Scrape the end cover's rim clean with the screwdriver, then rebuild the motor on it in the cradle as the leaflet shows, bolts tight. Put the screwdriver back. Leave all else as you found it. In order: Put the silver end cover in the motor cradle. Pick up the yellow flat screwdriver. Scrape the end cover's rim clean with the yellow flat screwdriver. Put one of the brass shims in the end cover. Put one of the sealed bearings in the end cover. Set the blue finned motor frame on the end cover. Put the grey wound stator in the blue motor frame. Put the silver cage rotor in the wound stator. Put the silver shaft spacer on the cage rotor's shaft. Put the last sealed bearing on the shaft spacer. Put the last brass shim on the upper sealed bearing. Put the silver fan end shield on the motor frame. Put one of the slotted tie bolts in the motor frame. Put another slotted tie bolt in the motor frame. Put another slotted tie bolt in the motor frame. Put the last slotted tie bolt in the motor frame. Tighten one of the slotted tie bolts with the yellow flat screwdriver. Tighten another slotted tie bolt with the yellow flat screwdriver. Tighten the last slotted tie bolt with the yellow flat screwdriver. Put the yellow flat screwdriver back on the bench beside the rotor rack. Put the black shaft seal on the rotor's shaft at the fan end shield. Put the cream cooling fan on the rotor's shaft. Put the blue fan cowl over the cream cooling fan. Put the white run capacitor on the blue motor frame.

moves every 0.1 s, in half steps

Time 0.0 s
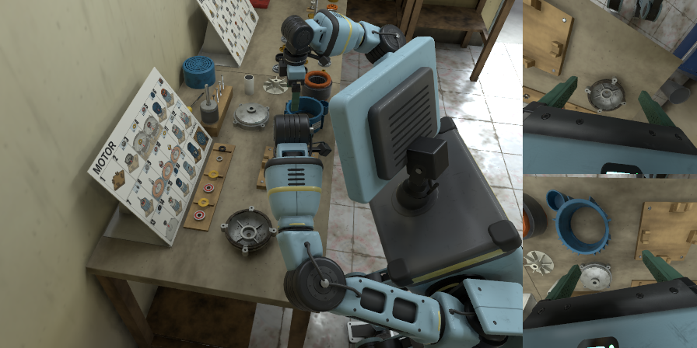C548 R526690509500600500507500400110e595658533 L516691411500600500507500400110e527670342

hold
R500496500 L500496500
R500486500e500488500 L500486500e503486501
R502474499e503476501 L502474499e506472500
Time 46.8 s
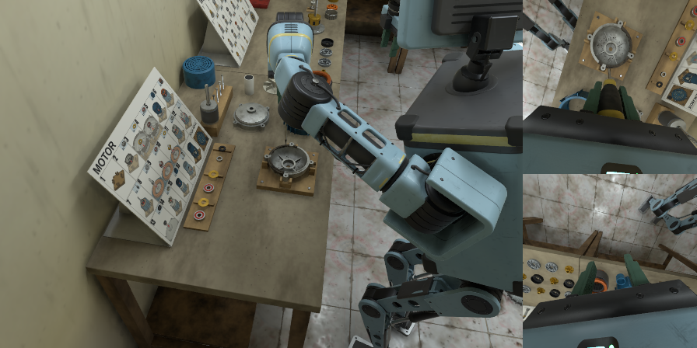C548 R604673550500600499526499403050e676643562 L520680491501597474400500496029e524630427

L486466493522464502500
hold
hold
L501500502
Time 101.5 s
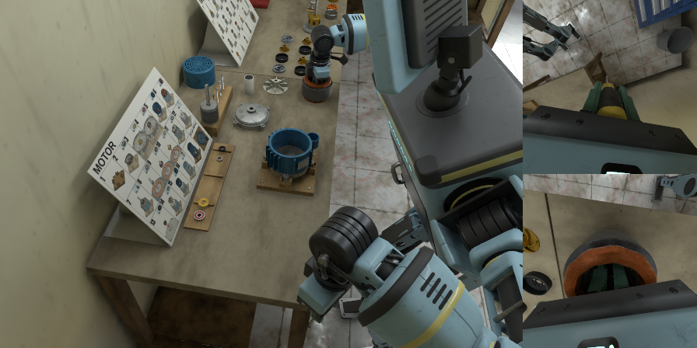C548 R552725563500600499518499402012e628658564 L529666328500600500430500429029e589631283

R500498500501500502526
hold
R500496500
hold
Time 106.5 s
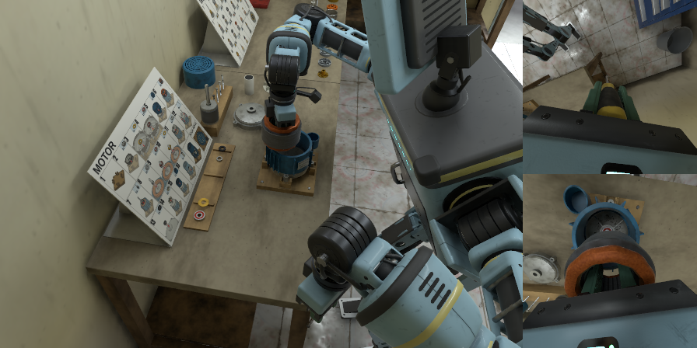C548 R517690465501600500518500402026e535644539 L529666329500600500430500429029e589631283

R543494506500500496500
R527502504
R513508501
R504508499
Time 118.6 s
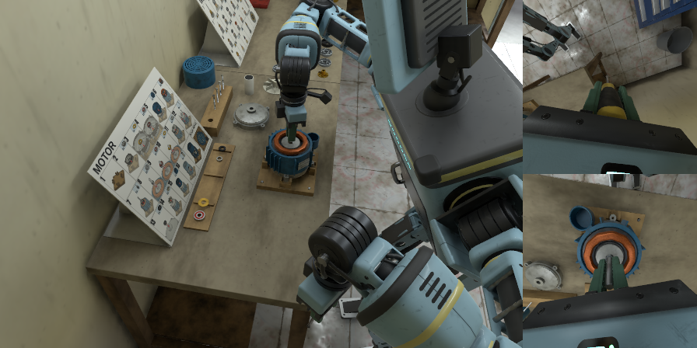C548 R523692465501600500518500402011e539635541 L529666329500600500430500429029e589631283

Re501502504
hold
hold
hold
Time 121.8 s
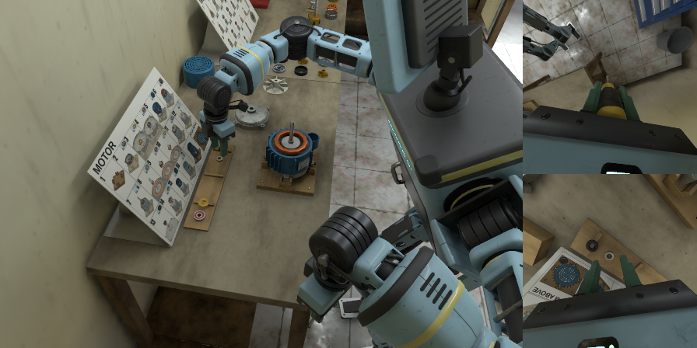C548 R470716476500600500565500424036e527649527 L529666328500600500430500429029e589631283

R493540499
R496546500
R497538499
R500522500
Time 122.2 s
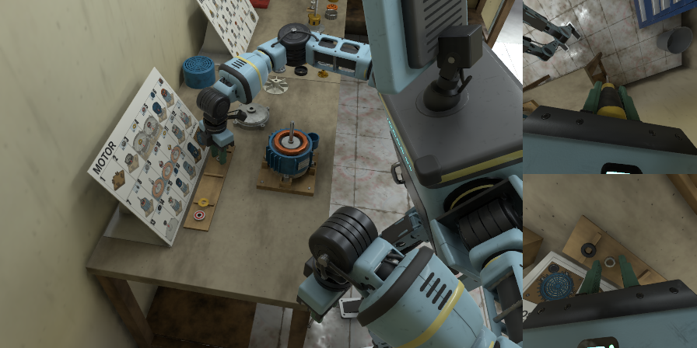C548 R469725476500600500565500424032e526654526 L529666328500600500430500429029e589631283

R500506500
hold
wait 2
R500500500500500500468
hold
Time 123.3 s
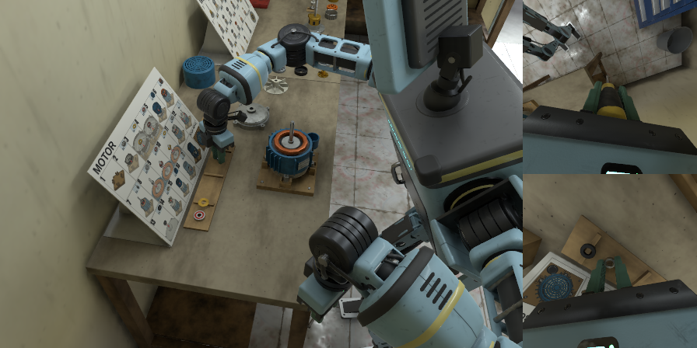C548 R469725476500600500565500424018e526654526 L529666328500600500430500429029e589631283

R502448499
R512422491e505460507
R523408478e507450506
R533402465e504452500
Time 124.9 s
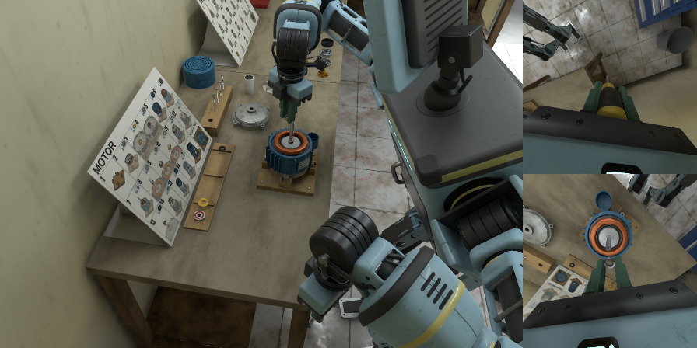C548 R520672463500600500565500424018e538627537 L530666329500600500430500429029e589631283

hold
hold
hold
hold
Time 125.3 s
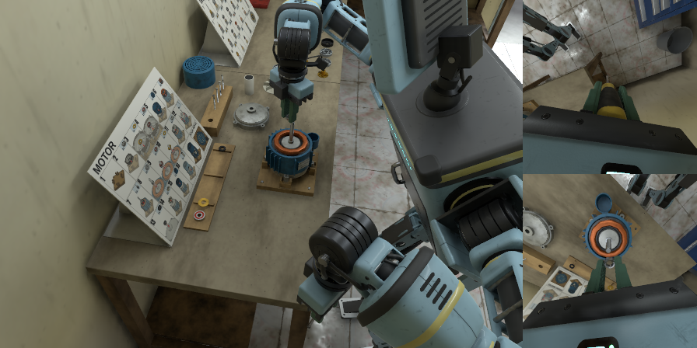C548 R520672463500600500565500424018e539627537 L529666328500600500430500429029e589631283

R512506508
R521514515
R516518513
R507520506
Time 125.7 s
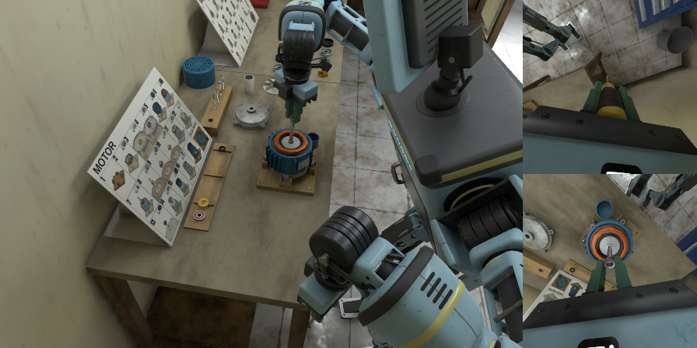C548 R523675466500600500565500424018e540629540 L530666329500600500430500429029e589631283

R503520501
R500518500
R500512500
hold
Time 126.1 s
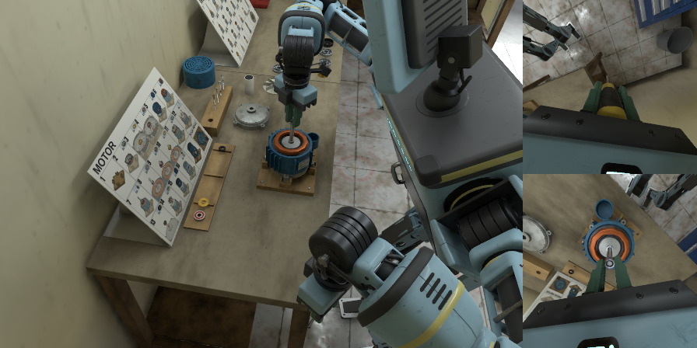C548 R523678466500600500565500424018e540630540 L529666328500600500430500429029e589631283

hold
hold
R502526499
R502552499
R503564501e495526504
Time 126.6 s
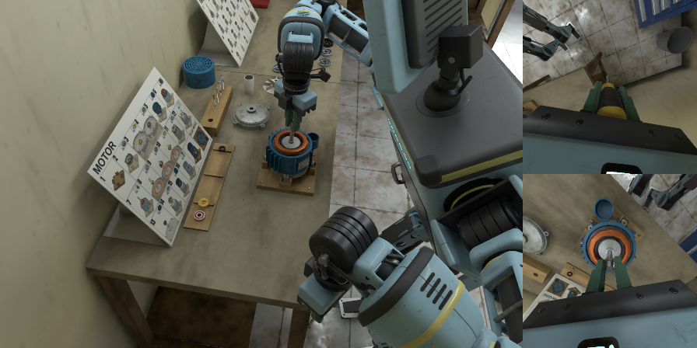C548 R523684466500600500565500424017e539633541 L529666328500600500430500429029e589631283

R503562501e498520505
R503546501e496520501
R502528499e496516501
R502514499e497506499
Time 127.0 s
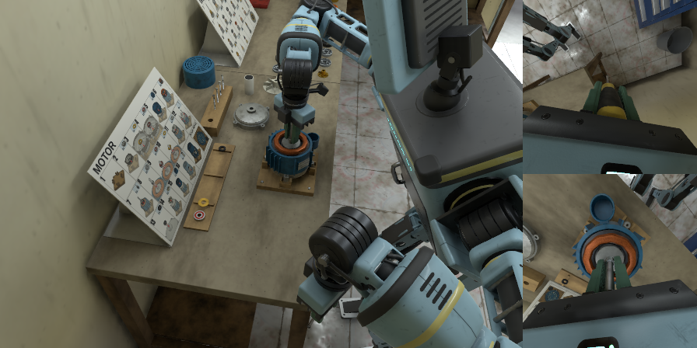C548 R523694466500600500565500424017e539637541 L529666328500600500430500429029e589631283

hold
hold
hold
hold
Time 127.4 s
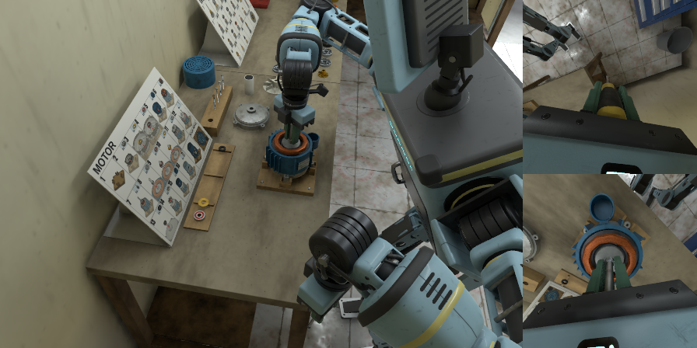C548 R523694466500600500565500424017e539637541 L529666328500600500430500429029e589631283

R503506501500500500515
hold
hold
hold
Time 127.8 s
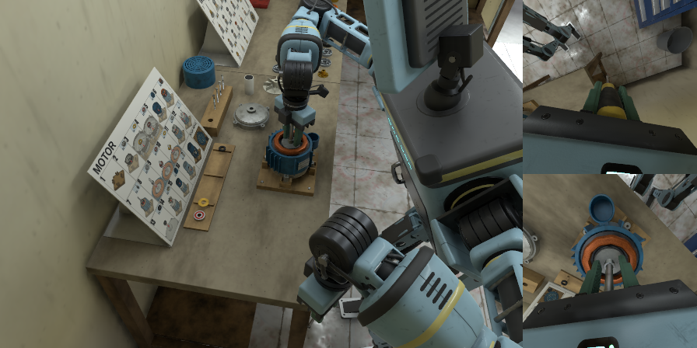C548 R524695466500600500565500424032e539637541 L529666329500600500430500429029e589631283

R499494498
R497474499
R498448501
R498422501
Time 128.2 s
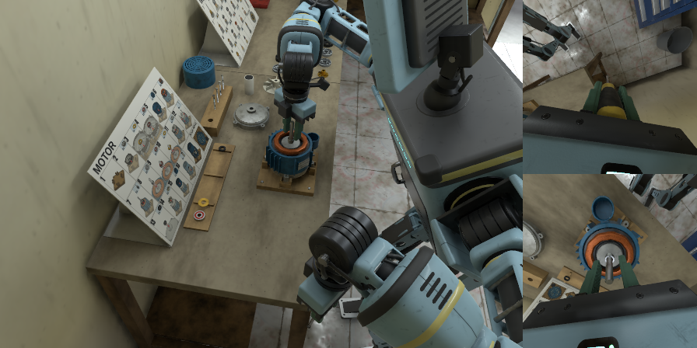C548 R523687466500600500565500424032e539635541 L529666328500600500430500429029e589631283

R494408496
R473424481e491458471
R449456464
R429504451
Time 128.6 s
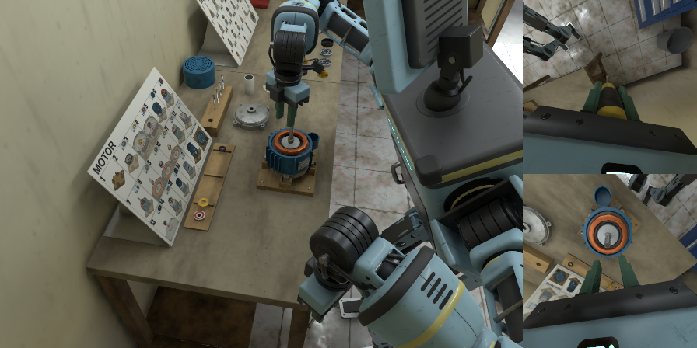C548 R516673460500600500565500424032e537627536 L530666328500600500430500429029e589631283

R419544444
R417564443
R419566442e454526432
R421566443e457524431
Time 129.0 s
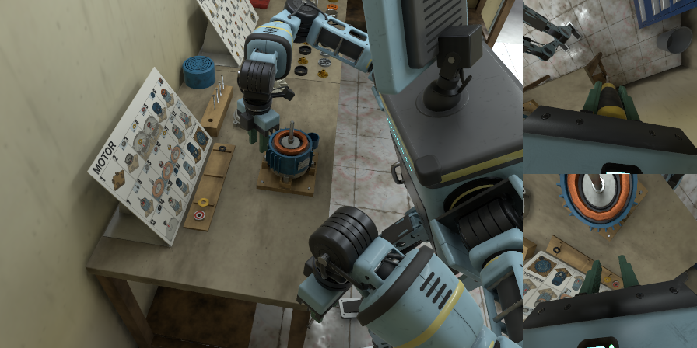C548 R498686447501600500565500424032e526632521 L529666329500600500430500429029e589631283

R421566443e462528427
R419566444
R418564445
R418564445
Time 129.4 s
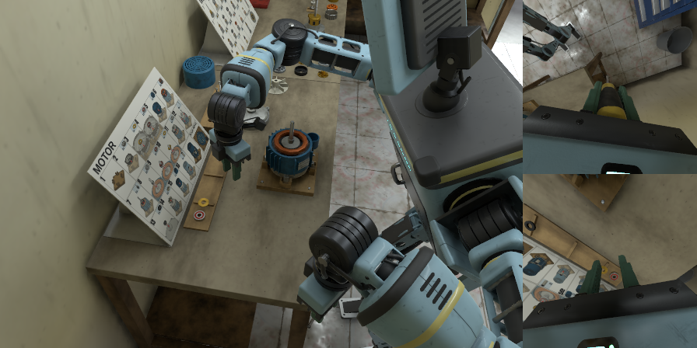C548 R480700435501600500565500424032e519639504 L529666329500600500430500429029e589631283

R419566444
R423562447
R431558450
R445546460
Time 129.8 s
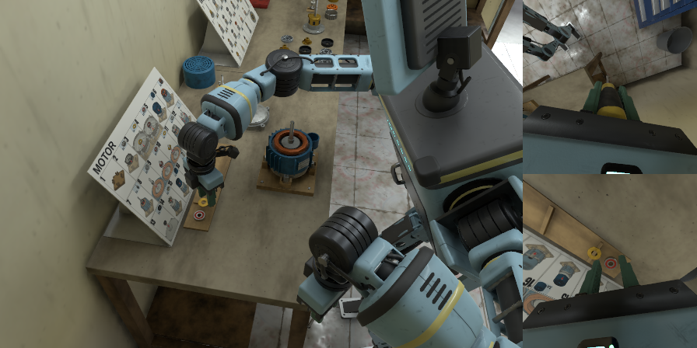C548 R465713423501600500565499424032e516650483 L529666328500600500430500429029e589631283

R460534471
R477518486
hold
hold
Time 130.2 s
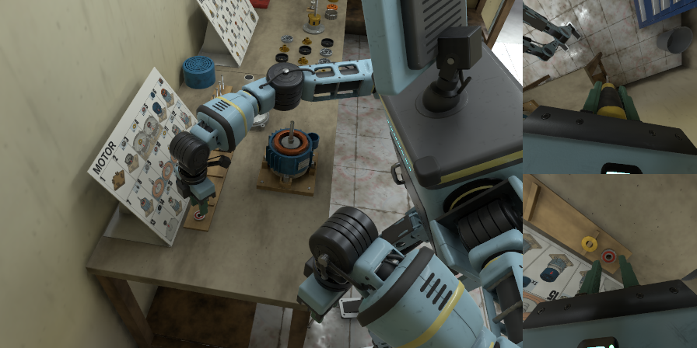C548 R461716421500600500565500424032e516654473 L529666328500600500430500429029e589631283

R500500500500500500500
hold
hold
hold
hold
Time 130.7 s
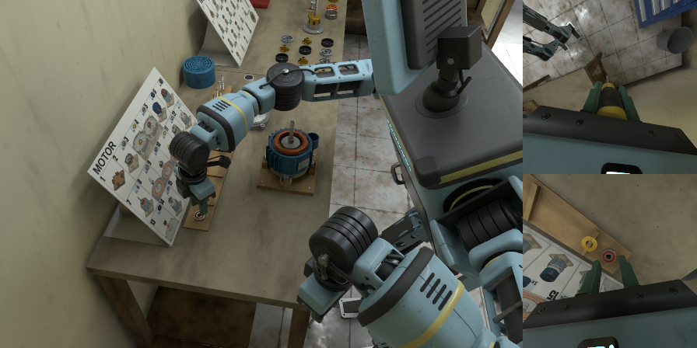C548 R461716420500600500565500424032e516654473 L529666328500600500430500429029e589631283

R496520500500500500512e503504490
R492540501
R496544500
R498538501
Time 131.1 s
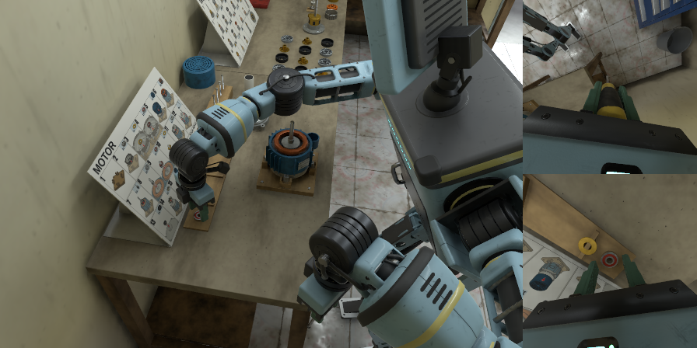C548 R460722421500600500565500424044e517657471 L529666328500600500430500429029e589631283

R500522500
R500506500
hold
hold
hold
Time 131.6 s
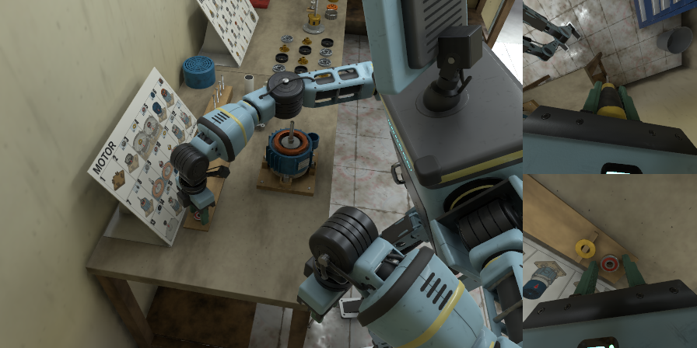C548 R460725421500600500565500424044e517658470 L529666328500600500430500429029e589631283

R500500500500500500460
R500500500500500500460
R500500500500500500463
hold
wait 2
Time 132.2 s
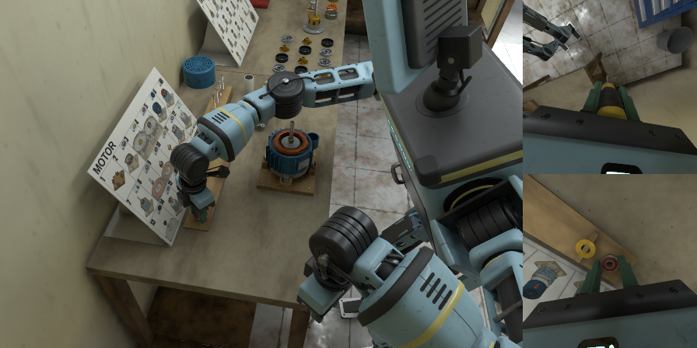C548 R459725421500600500565500424030e517658470 L529666328500600500430500429029e589631283

R501476502
R503450503
R518430512
R536424524e495444569
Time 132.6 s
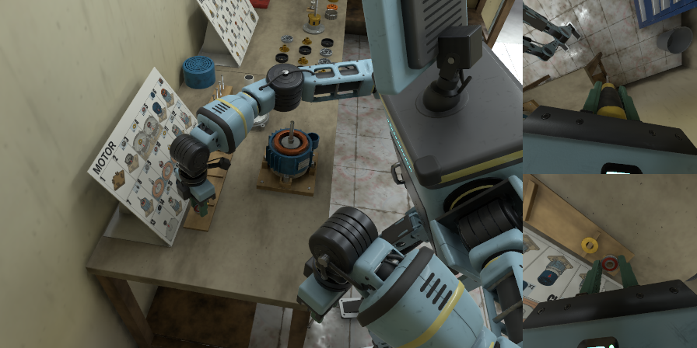C548 R461716422500600500565500424030e516653475 L529666328500600500430500429029e589631283

R554426539
R571436549
R578444555
R581446556
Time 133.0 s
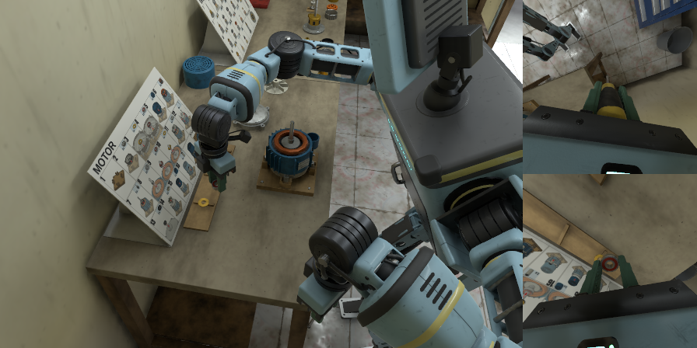C548 R475701432499600500565500424030e517642496 L529666329500600500430500429029e589631283

R583448557e525464589
R585448556e530460581
R583448557
R581448556
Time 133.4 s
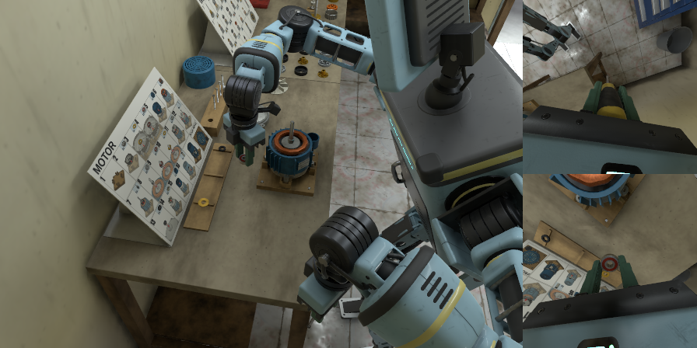C548 R493689444499600499565500424030e523634515 L529666328500600500430500429029e589630283

R582450555
R582444553
R577448551e545472558
R571454549
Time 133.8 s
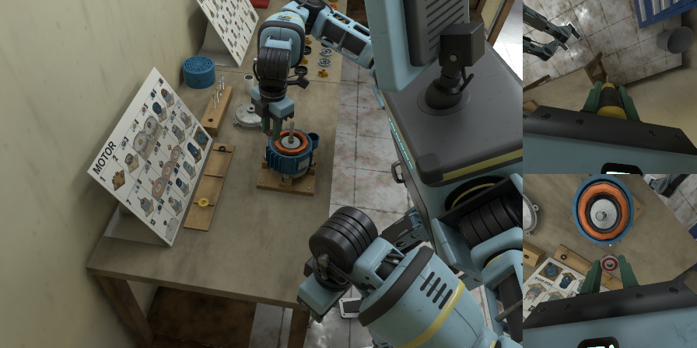C548 R510678456499600499565500424030e532629530 L529666329500600500430500429029e589631283

R559464539
R542472529
R521486515
R506496504
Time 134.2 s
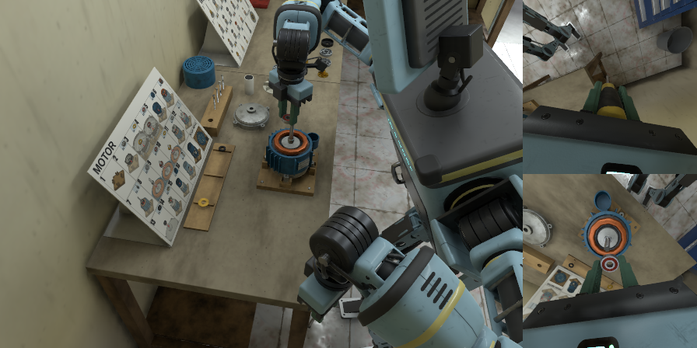C548 R520672463500600500565500424030e538627537 L529666329500600500430500429029e589631283

hold
hold
hold
R511504511
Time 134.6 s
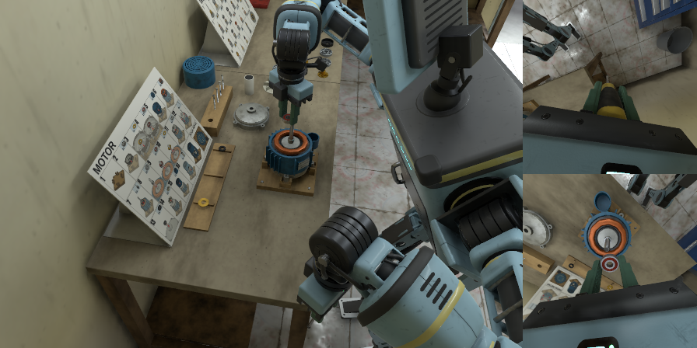C548 R520672463500600500565500424030e538627537 L529666328500600500430500429029e589631283

R521510520
R517516517
R509520507
R503520501
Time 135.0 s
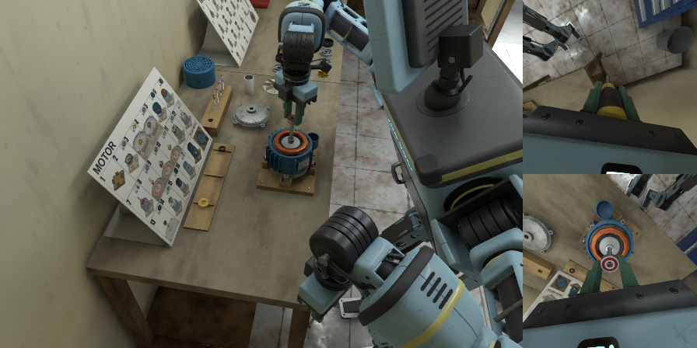C548 R523676466500600500565500424030e540629540 L529666329500600500430500429029e589631283

R500518500
R498512501
hold
R500500500
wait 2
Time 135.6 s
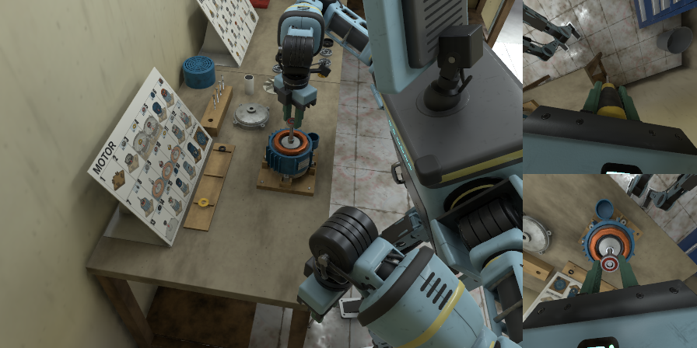C548 R523678466500600500565500424030e540631540 L529666328500600500430500429029e589631283

R500522500
R500546500
R500556500e496518501
R500552500
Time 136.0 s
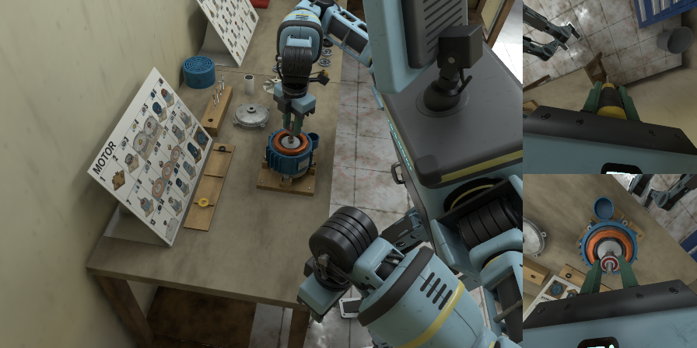C548 R523686466500600500565500424030e539634541 L529666329500600500430500429029e589631283

R500538500
R500524500
R500512500
hold
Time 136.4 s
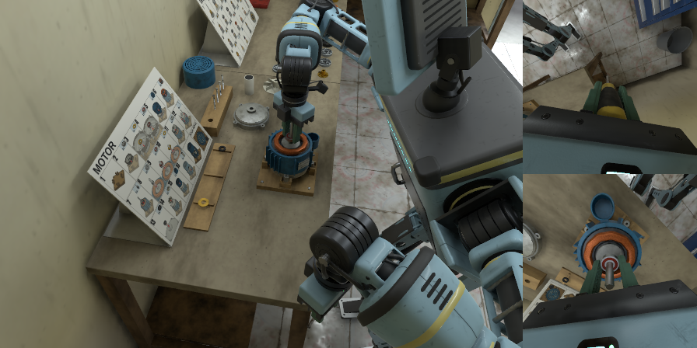C548 R523691466500600500565500424030e539636541 L530666328500600500430500429029e589632283

hold
R501508502500500500514
hold
R500508500
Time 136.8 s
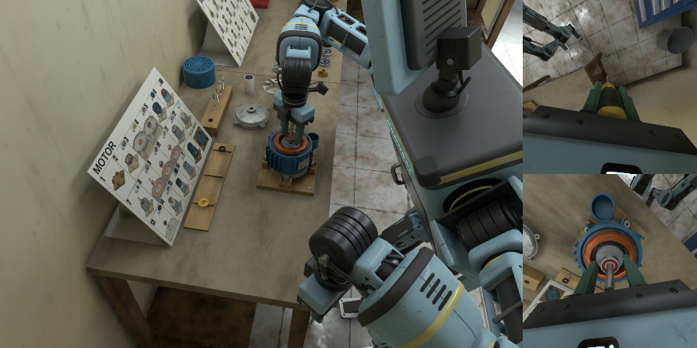C548 R523693466500600500565500424044e539636541 L529666328500600500430500429029e589632283

hold
R500496500
R500474500
R500446500
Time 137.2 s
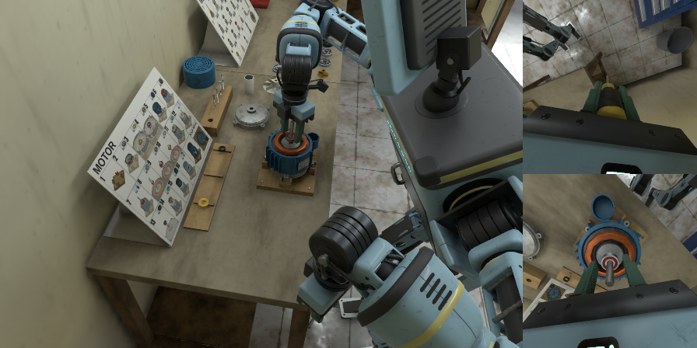C548 R523689466500600500565500424044e539636541 L529666329500600500430500429029e589632283

R499416498500502500500
R491408495500506500500
R460446480500512500500e485466469
R426498461501518497500
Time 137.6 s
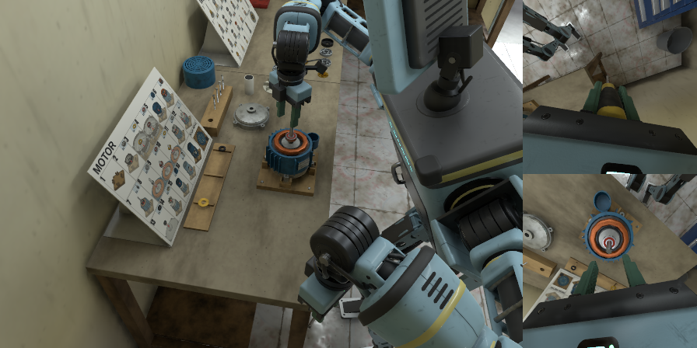C548 R517674462500600500560500420044e539628538 L530666329500600500430500429029e589631283

R410538454501520497500
R410562452500520500500
R412568453499520503500
R412570453499522503500e458526437
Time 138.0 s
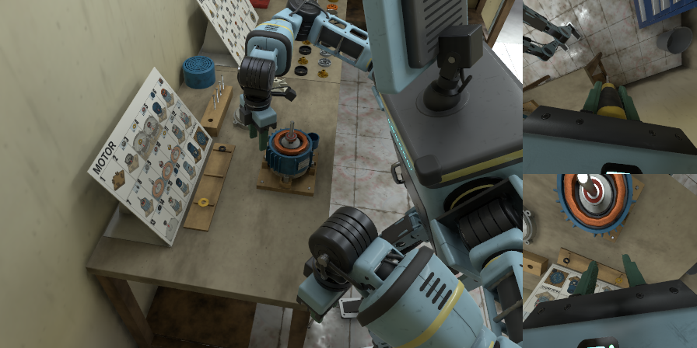C548 R498687452501600500546499411044e528633524 L529666329500600500430500429029e589631283

R410570454501522502500e459528430
R410568452501520502500e462534427
R412568453499520503500e466538425
R413566455499520503500e473534422
